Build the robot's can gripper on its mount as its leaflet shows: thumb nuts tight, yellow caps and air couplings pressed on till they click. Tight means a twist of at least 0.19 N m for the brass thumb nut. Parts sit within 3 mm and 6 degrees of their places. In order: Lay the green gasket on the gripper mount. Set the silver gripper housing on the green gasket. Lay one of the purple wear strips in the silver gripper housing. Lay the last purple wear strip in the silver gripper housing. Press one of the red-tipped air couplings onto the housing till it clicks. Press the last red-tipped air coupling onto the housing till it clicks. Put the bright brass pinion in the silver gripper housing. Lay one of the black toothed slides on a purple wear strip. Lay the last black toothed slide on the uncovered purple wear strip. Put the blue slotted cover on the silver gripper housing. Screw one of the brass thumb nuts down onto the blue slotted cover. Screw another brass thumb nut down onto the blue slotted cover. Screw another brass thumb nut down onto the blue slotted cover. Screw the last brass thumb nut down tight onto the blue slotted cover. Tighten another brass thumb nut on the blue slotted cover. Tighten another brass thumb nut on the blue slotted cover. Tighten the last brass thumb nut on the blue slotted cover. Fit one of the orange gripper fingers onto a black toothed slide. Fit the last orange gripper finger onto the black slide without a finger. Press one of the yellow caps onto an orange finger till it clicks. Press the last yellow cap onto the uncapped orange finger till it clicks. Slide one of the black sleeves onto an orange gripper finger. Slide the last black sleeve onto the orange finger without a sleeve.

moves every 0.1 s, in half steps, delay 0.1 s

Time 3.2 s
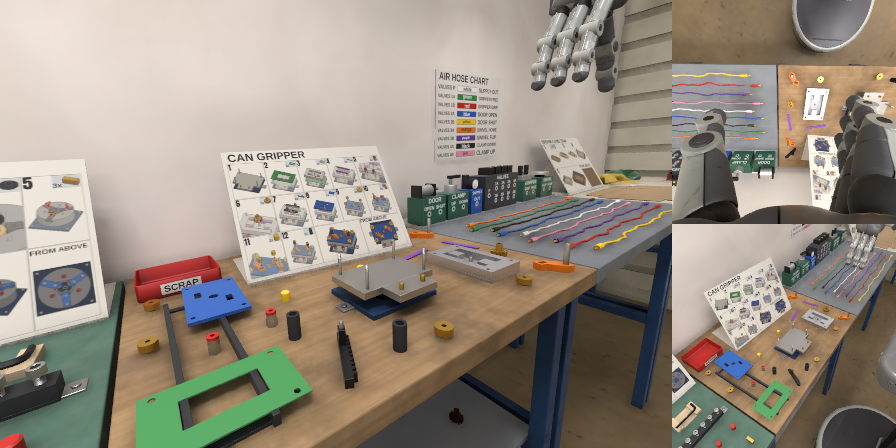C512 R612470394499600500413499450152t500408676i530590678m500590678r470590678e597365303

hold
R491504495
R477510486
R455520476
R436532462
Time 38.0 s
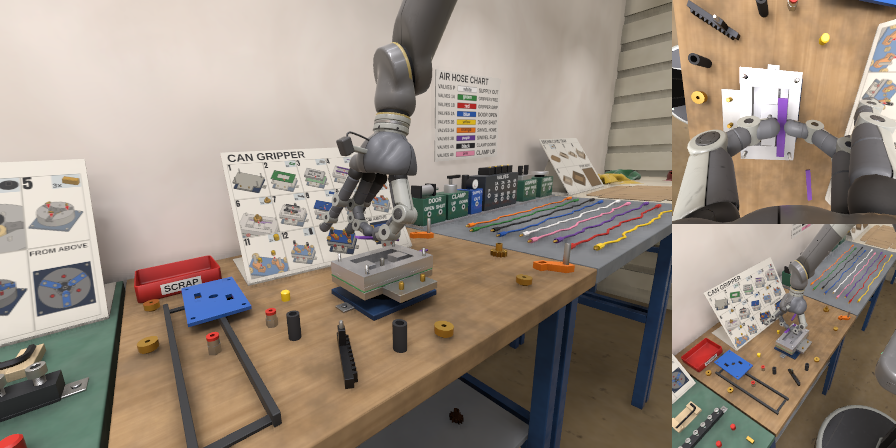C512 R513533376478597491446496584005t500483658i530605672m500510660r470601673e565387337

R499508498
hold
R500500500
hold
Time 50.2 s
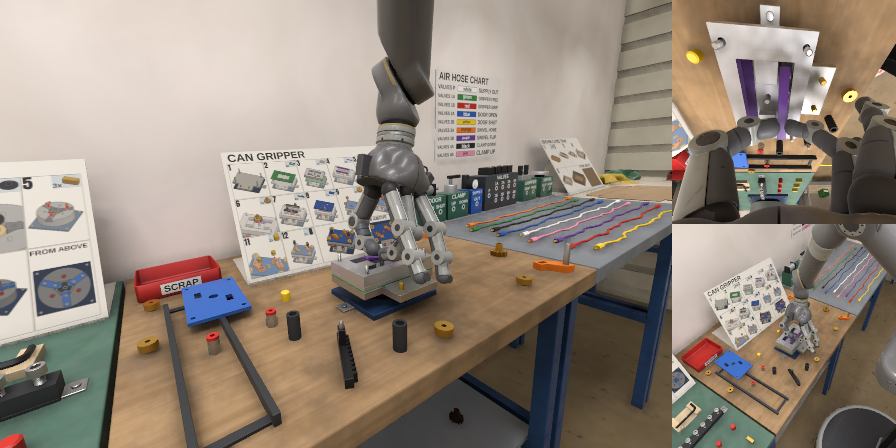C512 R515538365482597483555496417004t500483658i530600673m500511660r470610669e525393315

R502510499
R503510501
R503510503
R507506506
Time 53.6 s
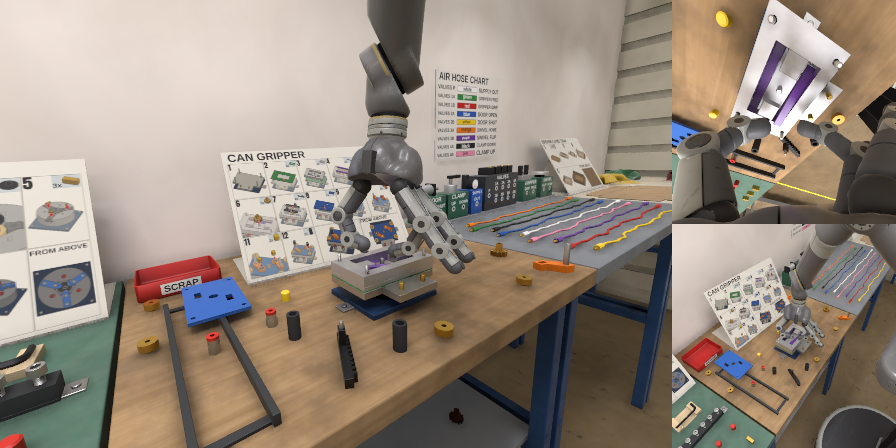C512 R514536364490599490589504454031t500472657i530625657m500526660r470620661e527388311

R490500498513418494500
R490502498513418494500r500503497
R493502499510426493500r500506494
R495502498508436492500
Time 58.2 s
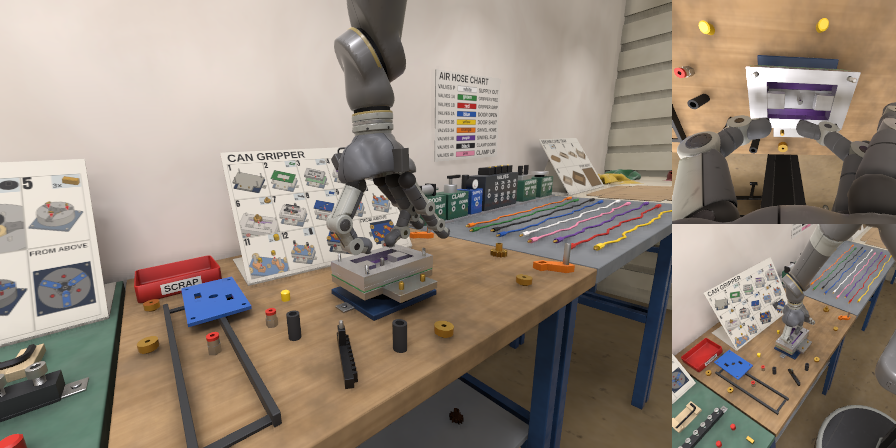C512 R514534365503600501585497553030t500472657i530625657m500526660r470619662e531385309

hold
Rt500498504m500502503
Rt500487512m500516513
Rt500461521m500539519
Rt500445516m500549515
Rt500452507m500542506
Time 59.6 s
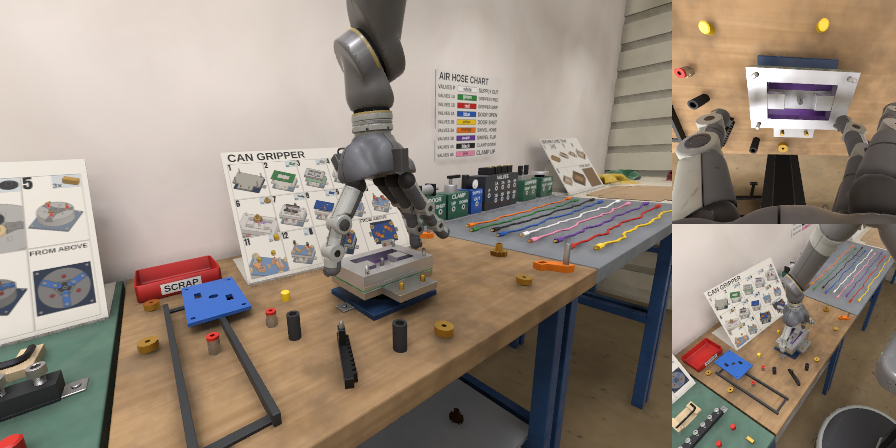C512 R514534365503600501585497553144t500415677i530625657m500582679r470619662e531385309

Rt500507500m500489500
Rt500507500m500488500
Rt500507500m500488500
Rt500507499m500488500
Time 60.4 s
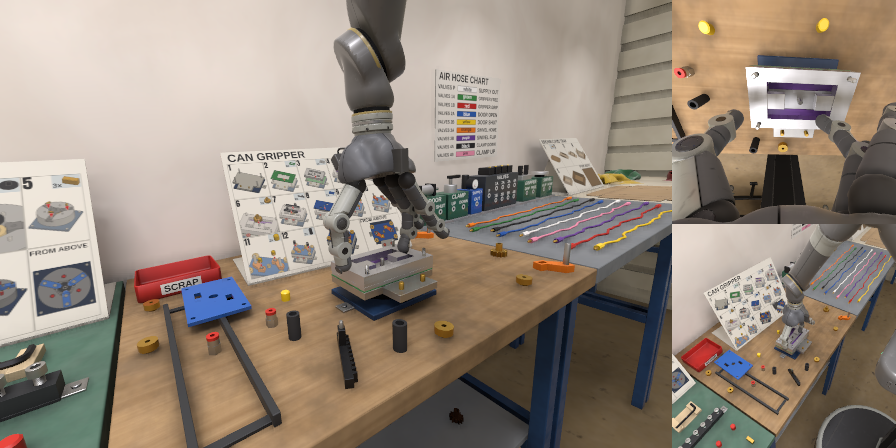C512 R514534365503600501585497553097t500433676i530625657m500553678r470619662e531385309

Rt500510500m500488500
Rt500510500m500488500
Rt500510500m500488500
Rt500510500m500488500
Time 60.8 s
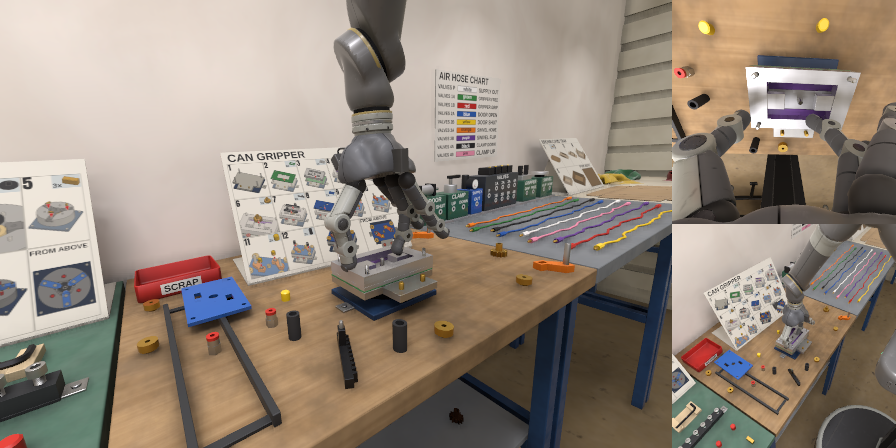C512 R514534365503600501585497553072t500443676i530625657m500539678r470619662e531385309

Rt500512500m500495500
Rt500512500m500495500
Rt500512500m500496500
Rt500512500
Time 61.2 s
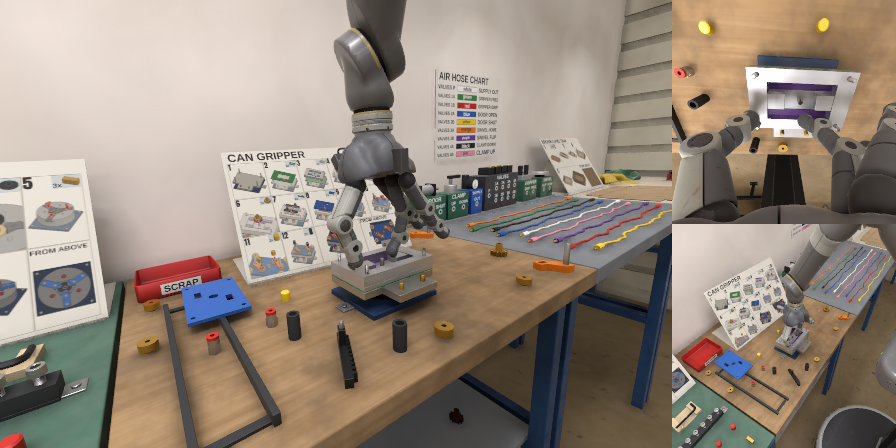C512 R514534365503600501585497553050t500456676i530625657m500529678r470619662e531385309

Rt500512500
Rt500502500m500495499
Rt500509498i500496503m500484495r500503497
Rt500502500i500500499m500499500r500506495
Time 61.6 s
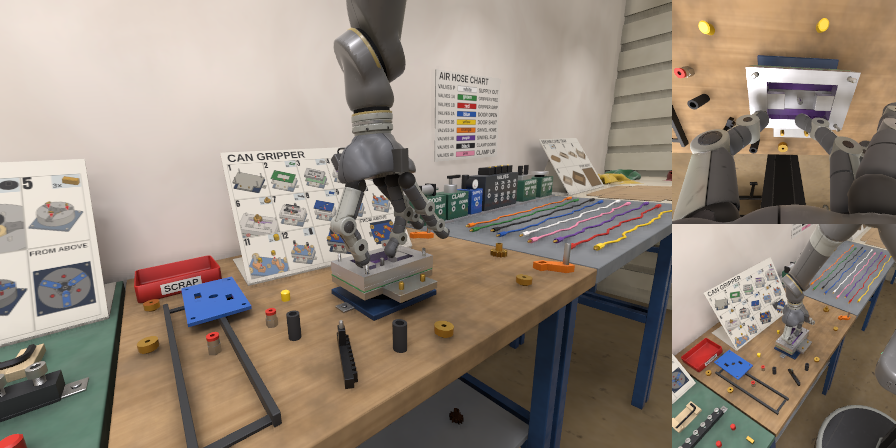C512 R514534365503600501585497553034t500468676i530625657m500525678r470619662e531385309

R492496497500496500500t500509498i500497502m500492498r500504496
R479492492500488500500t500502501i500503498m500509503r500505496
R458490483500478500500r500503497
R440488476502468499500t500499501m500508502
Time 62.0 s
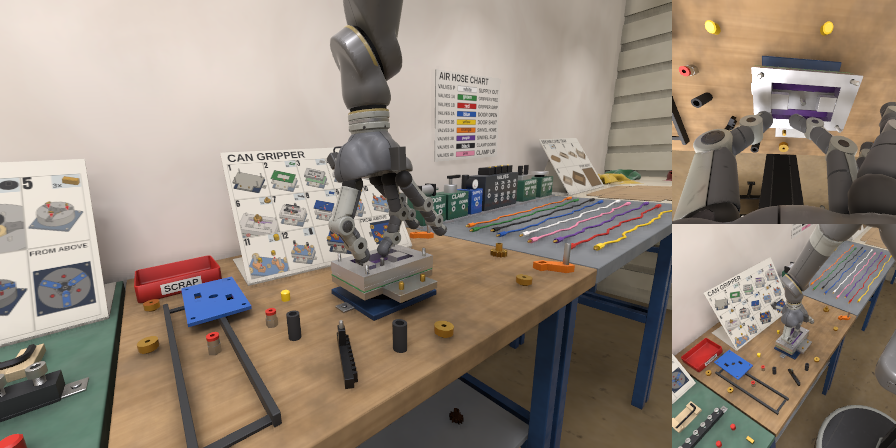C512 R512533364503600501582497557021t500473675i530623658m500518676r470622659e531385308

R423492472502458499500
R411500471502450499500r500501499
R404514470502448499500
R398528470500446500500
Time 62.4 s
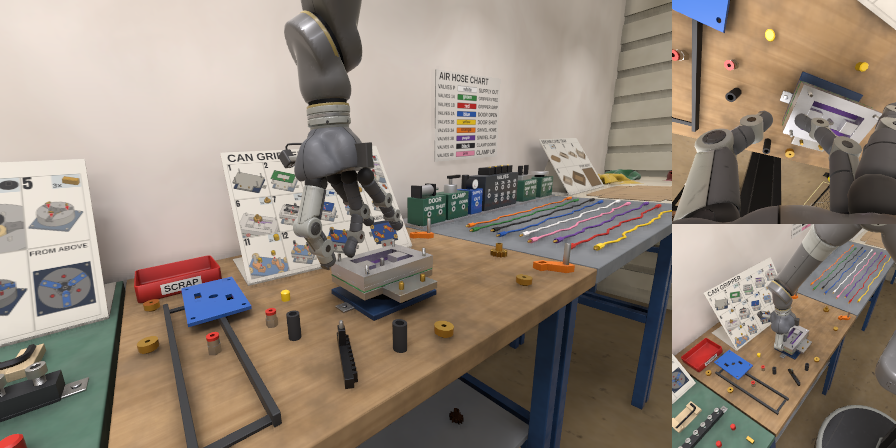C512 R496532358503600503561496579030t500472676i530625657m500525678r470624657e527386303

R408538474500452500500
R430540480502462499500
R452534486503474501500
R471524493501484502500
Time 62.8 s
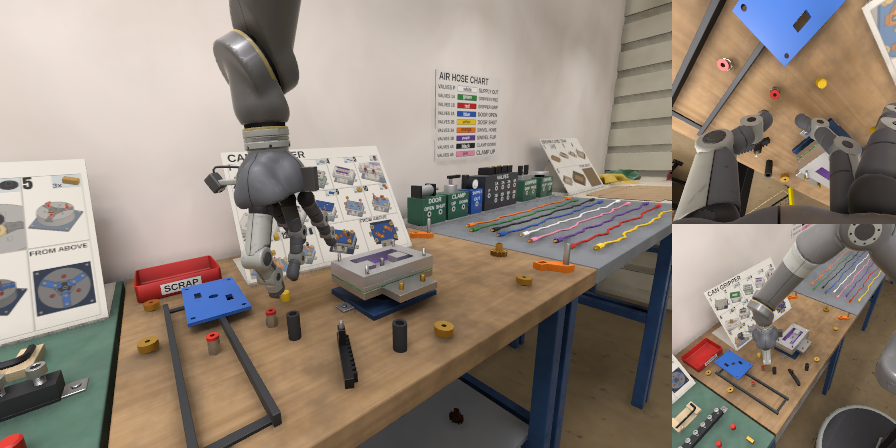C512 R477539352503600505530495595030t500472676i530625657m500525678r470624657e518394303

R485514496501492502500
hold
R499500498
hold
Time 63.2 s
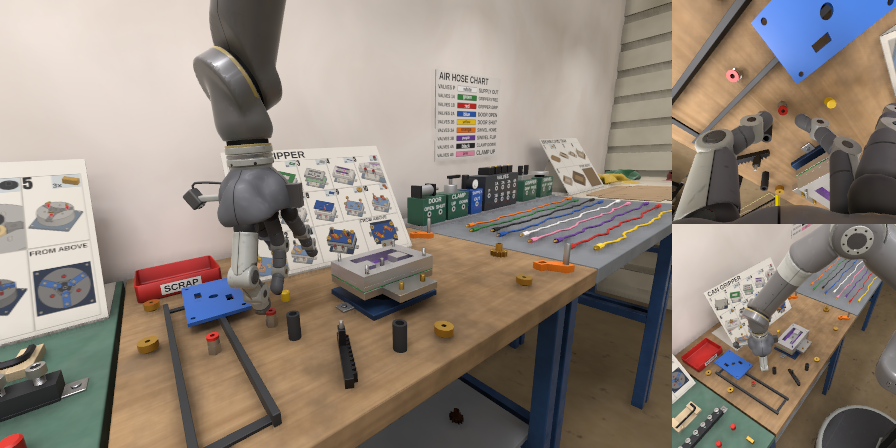C512 R473543351502600506522494597030t500472676i530625657m500525678r470624657e515397303

hold
R501510502
R501520502
R501528502
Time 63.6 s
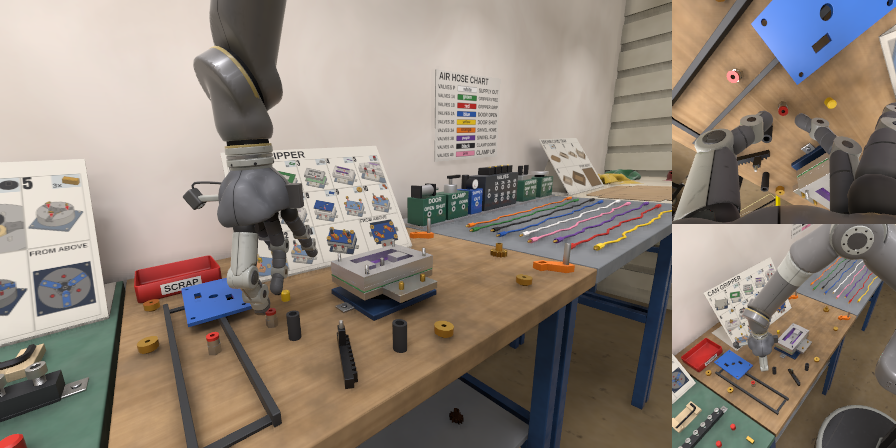C512 R473544351502600506522494597030t500472676i530625657m500525678r470624657e515397304

R501532502
R500526500
R500516500
R500508500
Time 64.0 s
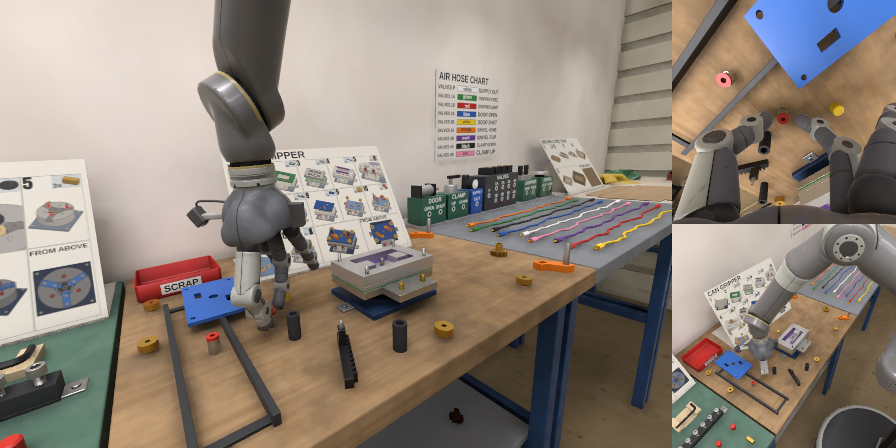C512 R473550351502600506522494597030t500472676i530625657m500525678r470624657e512401306

R500504500
hold
hold
hold
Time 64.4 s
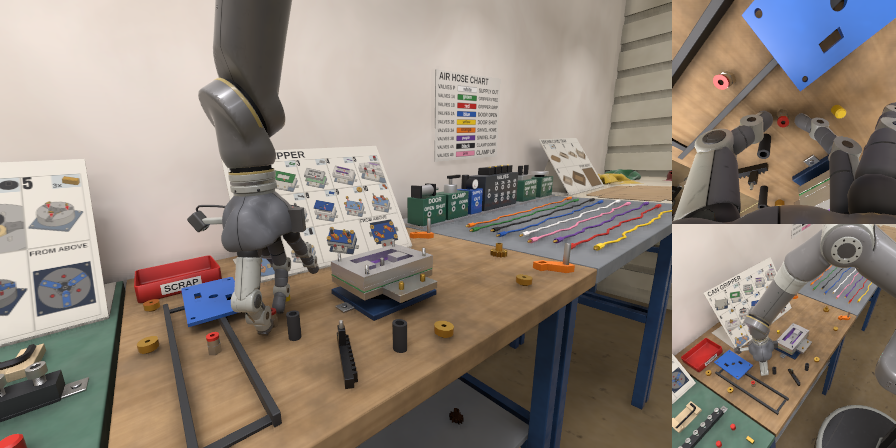C512 R473551351502600506522494597030t500472676i530625657m500525678r470624657e512402306

R500500500t500505500m500494500
hold
Rt500505500m500494500
Rt500505500m500494500
Rt500505500m500494500
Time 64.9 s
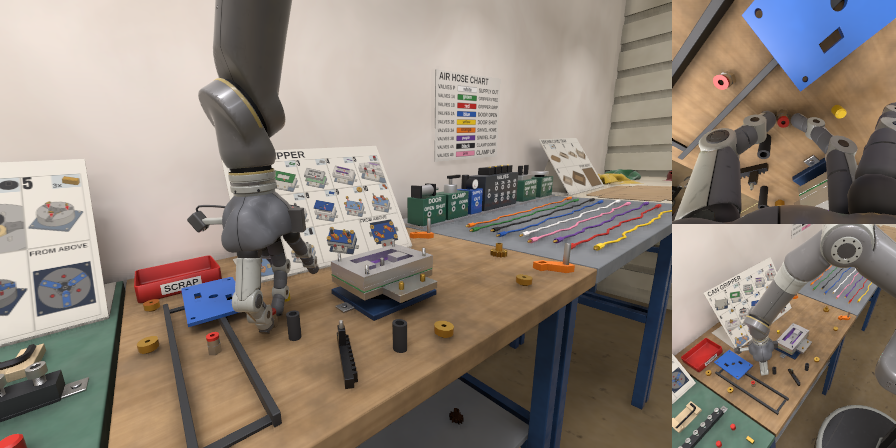C512 R473551351502600506522494597019t500477676i530625657m500519678r470624657e512402306

Rt500505500m500494500
Rt500505500m500494500
Rt500504498i500499501m500493497r500499501
Rt500510495i500496503m500482491r500494505
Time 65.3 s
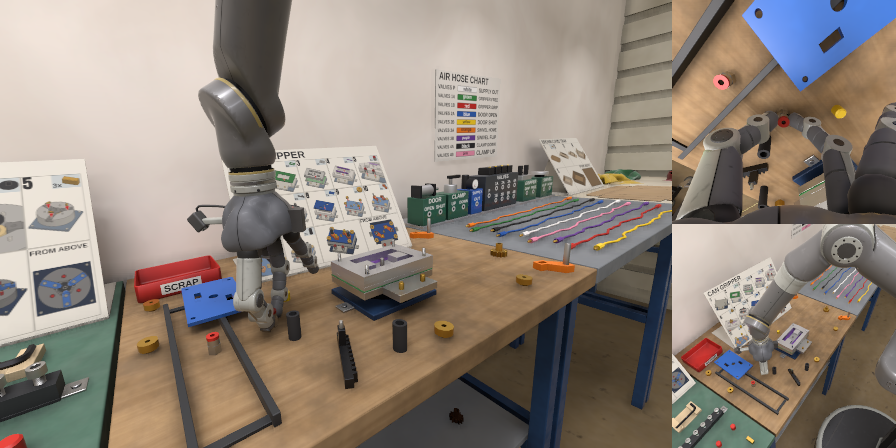C512 R473551351502600506522494597011t500481676i530625657m500515679r470624657e512402306

Rt500517492i500492506m500473485r500493506
Rt500518492i500492506m500472486r500492506
Rt500518492i500492506r500492506
Ri500492506r500492506
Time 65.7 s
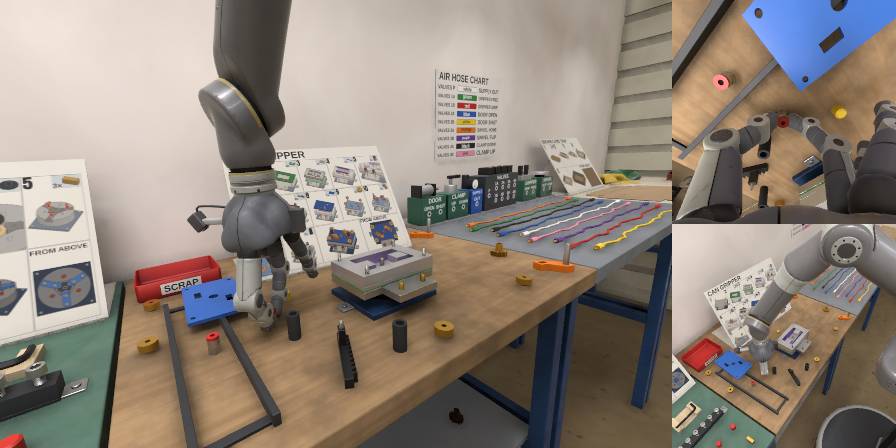C512 R473551351502600506522494597008t500482675i530617663m500513677r470617663e512402306

Ri500492505r500492505
Ri500492505r500492505
Ri500492505r500492505
Ri500492505r500492505
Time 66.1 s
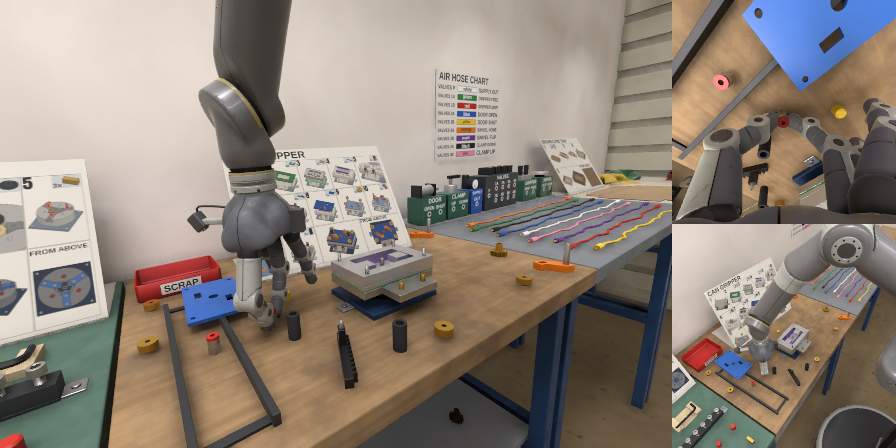C512 R473551351502600506522494597008t500482675i530607670m500513678r470607670e512402306

Ri500492505r500492505
Ri500493504r500493503
R500490500
R500476500
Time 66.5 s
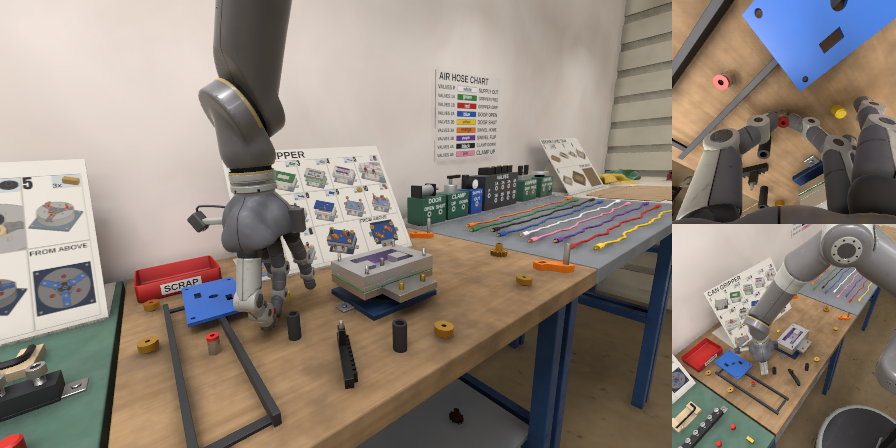C512 R473551351502600506522494597008t500482675i530598675m500513678r470597675e512402306

R507460506r500498501
R521448517
R543440529499506498500
R571440533499514498500
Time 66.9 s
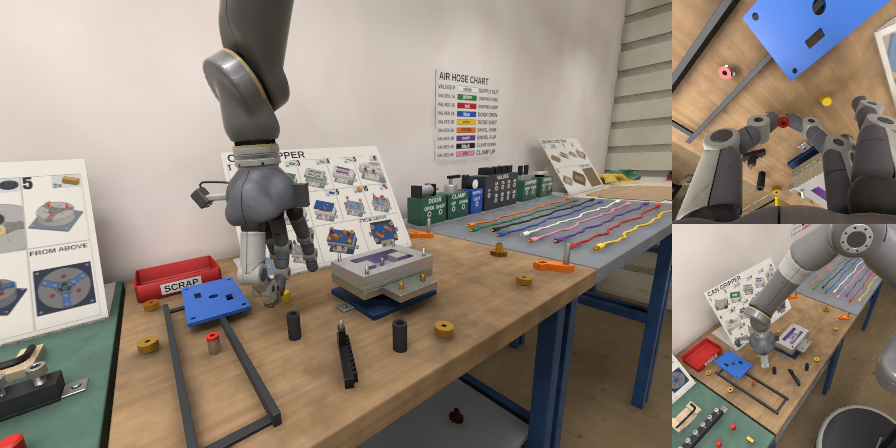C512 R476542354501600506522494597008t500482675i530597676m500513678r470595676e516397305

R593446529499520498500
R609454520499526498500
R614466512500530500500
R615478505500532500500
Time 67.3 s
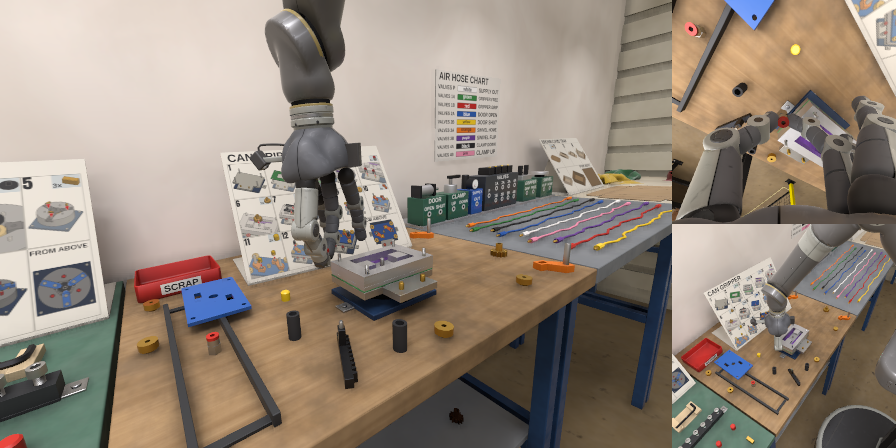C512 R497530359503600505539494592008t500482675i530597676m500513678r470595676e527386305

R612494502499532498500
R606512502499532498500
R592524502500528500500
R580528503500524500500
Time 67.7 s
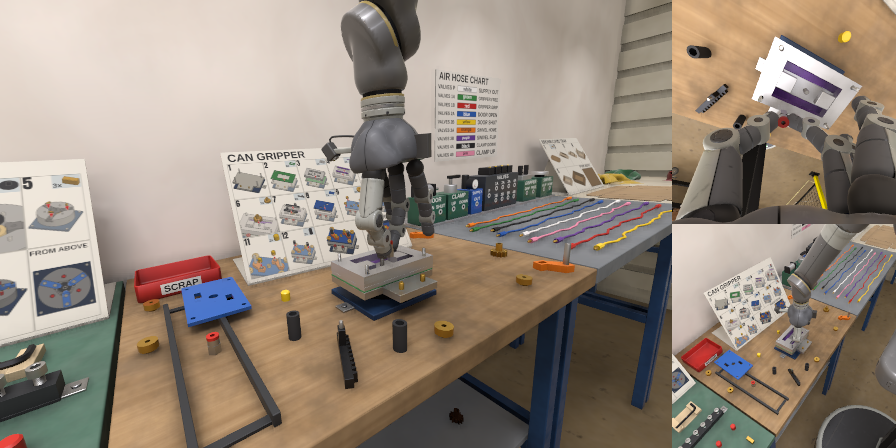C512 R520531360504600504560494580008t500482675i530597676m500513678r470595676e537379306

R555528502499518498500
R529524501
R509516501500502500500
R502508499
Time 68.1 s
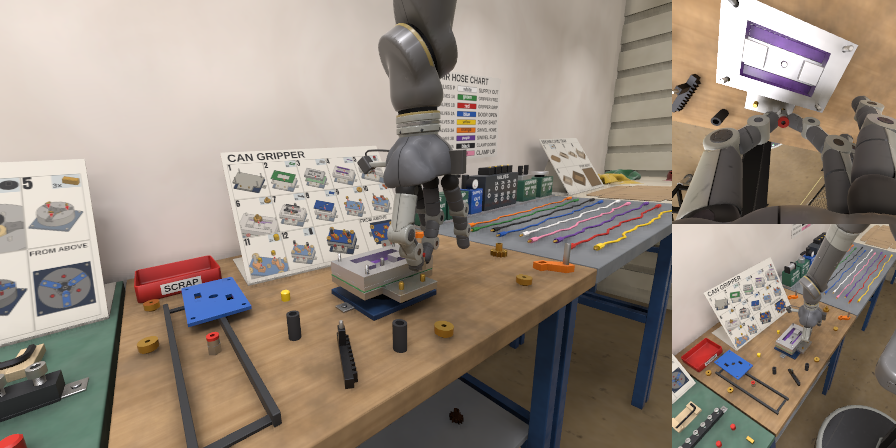C512 R530536361504600504568494573008t500482675i530597676m500513678r470595676e540380312

hold
hold
hold
R500502500
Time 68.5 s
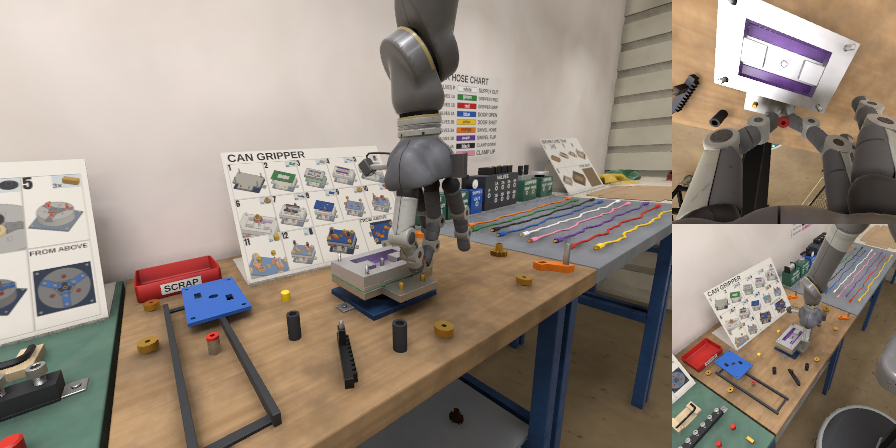C512 R530537360504600504568495573008t500482675i530597676m500513678r470595676e540381312

R503506501
R503510501499500498500
R503510501
R500506500
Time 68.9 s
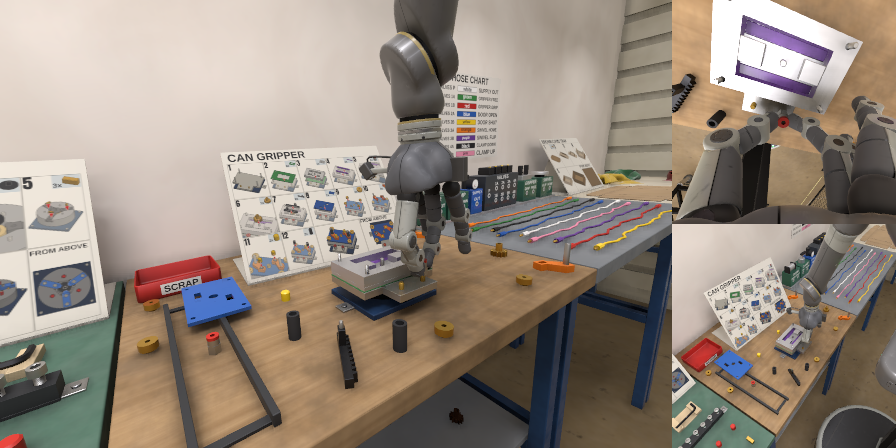C512 R531538361505600503568494573008t500482675i530597676m500513678r470595676e539382313

hold
R500500500
hold
hold
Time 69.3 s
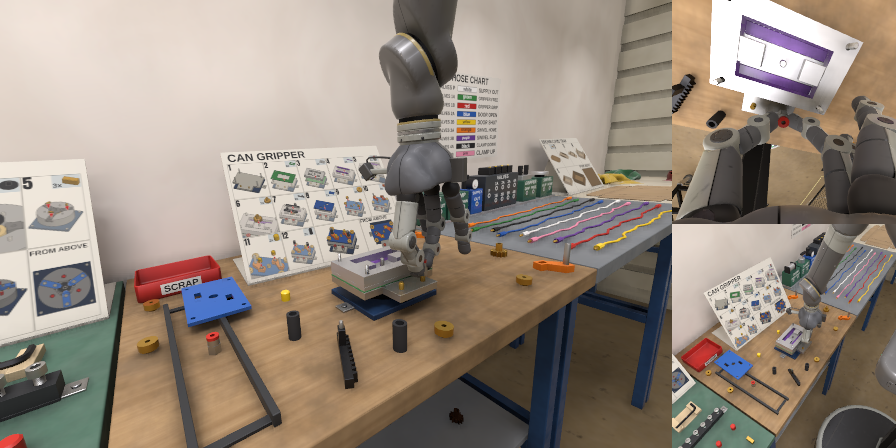C512 R531538361505600504568494573008t500482675i530597676m500513678r470595676e538382313

hold
hold
hold
hold
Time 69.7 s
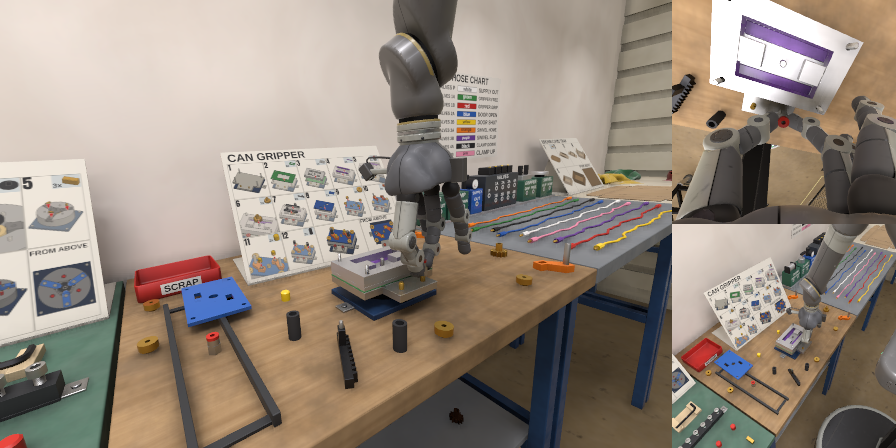C512 R531538361505600504568494573008t500482675i530597676m500513678r470595676e538382313

R502502499
R502506499
R502508499
R500506500
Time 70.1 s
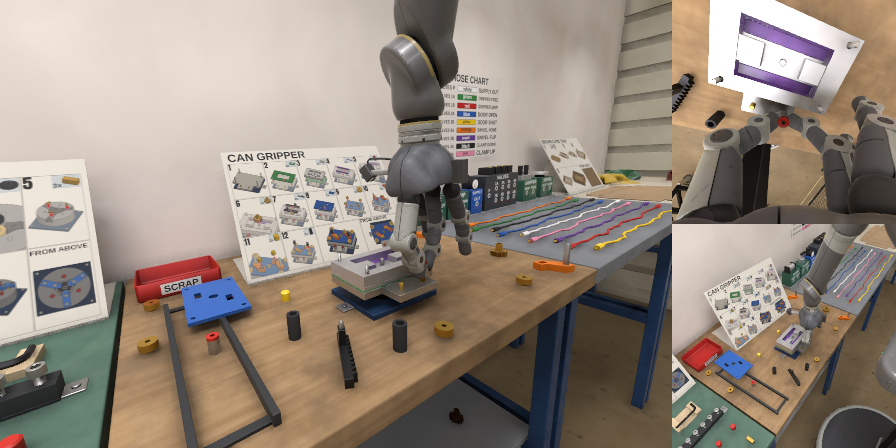C512 R531539361505600504568494573008t500482675i530597676m500513678r470595676e538382314

R500506500
R502508499
R502510499
R500510500
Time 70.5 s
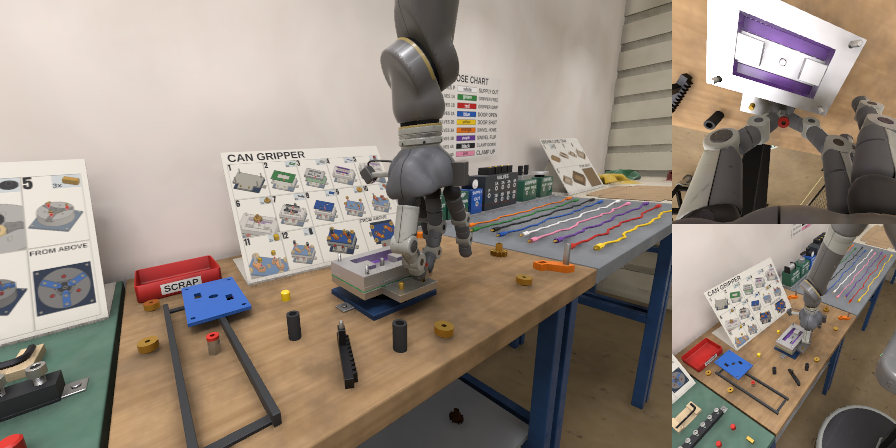C512 R531540360505600504568494573008t500482675i530597676m500513678r470595676e538383315

R500512500
R500512500
hold
hold
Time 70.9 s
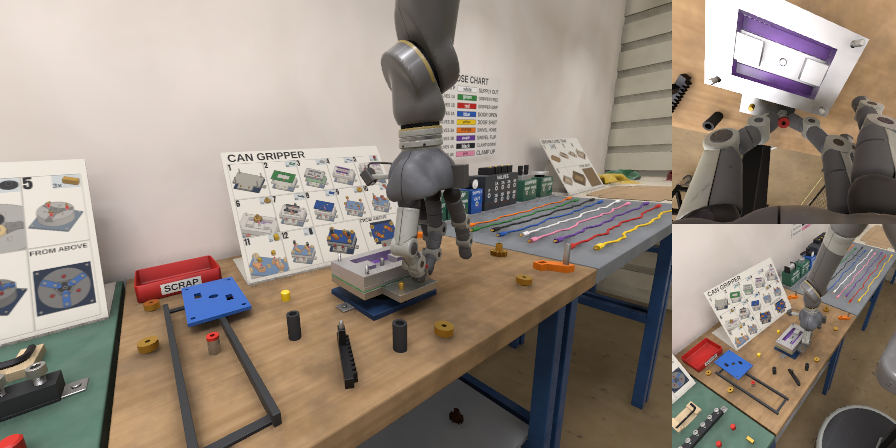C512 R531541360505600504568494573008t500482675i530597676m500513678r470595676e538383315

hold
hold
R500508500
R500510500
R500510500
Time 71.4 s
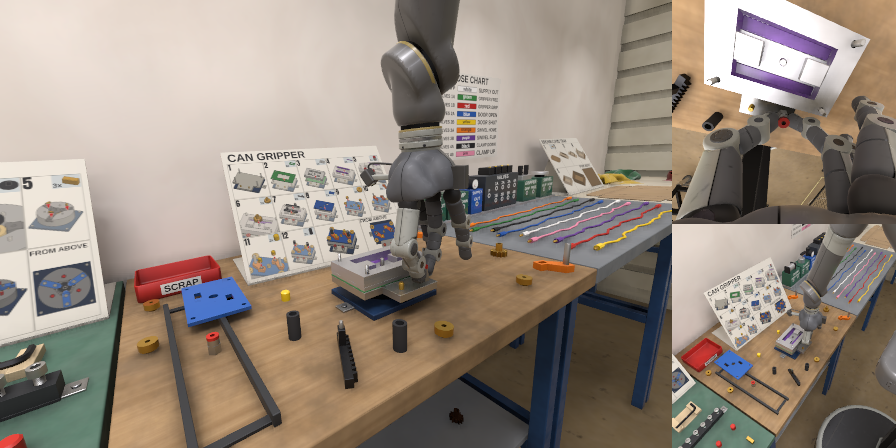C512 R531541360505600504568494573008t500482675i530597676m500513678r470595676e538383315

R501510502
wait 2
R500506500t500511496m500483493
R500504500t500502499m500497499
Rt500499500m500501500
Rt500498500m500502500
Rt500497500m500503500
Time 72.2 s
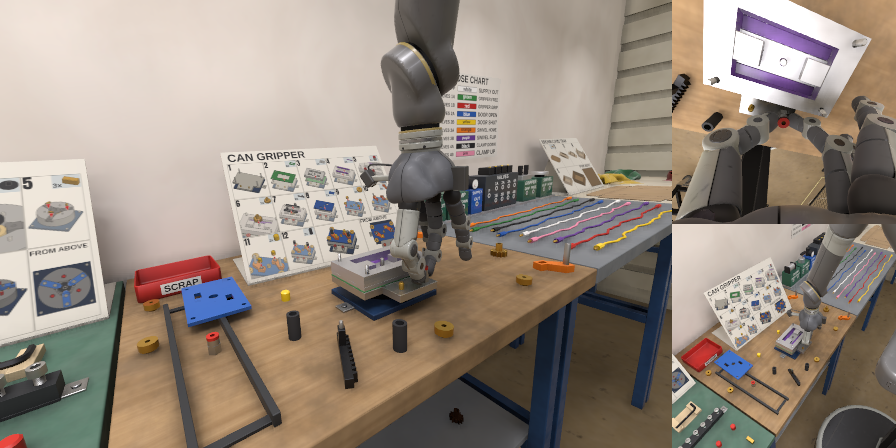C512 R531541360505600504568494573010t500481675i530597676m500515678r470595676e538383315

Rt500494500i500505497m500507500r500505497
Rt500493501i500516491m500508500r500516491
Rt500492501i500517490m500506500r500520488
R500498500t500490501i500516489m500505500r500519488
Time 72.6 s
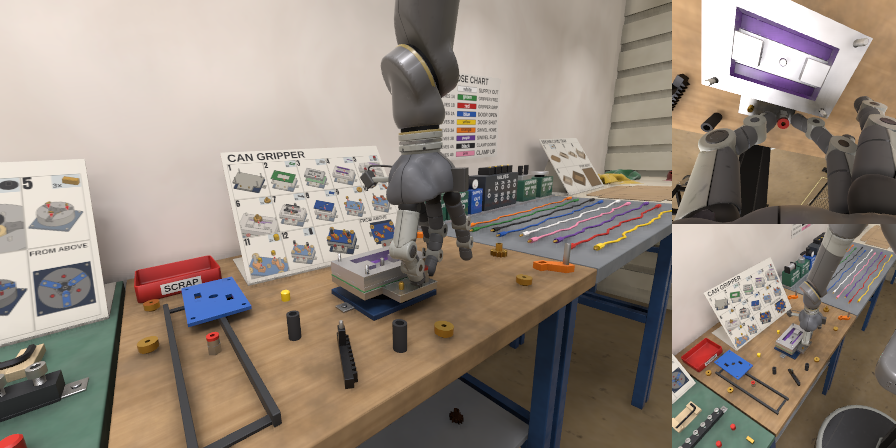C512 R531542360505600503568494573021t500477675i530603673m500521678r470600673e538384316

R500486500t500490501i500511492r500515489
R497472497500502500500t500494501i500510492r500509493
R482462488502510499500t500502500i500507494r500506495
R466458482504522498500t500504500
